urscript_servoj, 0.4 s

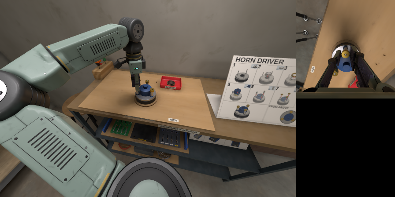R joints -69 117 72 105 60 98 -148, 653 68 117, 0 0 -100, 96 26 0, 26. Torso joints 553. Base. Camera 237 1 436, 71 1 -70, 2 -100 0
servoj([-1.2028, 2.0366, 1.2637, 1.8307, 1.0393, 1.7182, -2.5798])
rq_move(199)
set_torso([0.553])
set_base([0.000, 0.000, 0.0000])

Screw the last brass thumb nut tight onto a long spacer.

servoj([-1.2024, 2.0359, 1.2636, 1.8303, 1.0398, 1.7188, -2.5776])
rq_move(231)
set_base([0.000, 0.000, 0.0001])
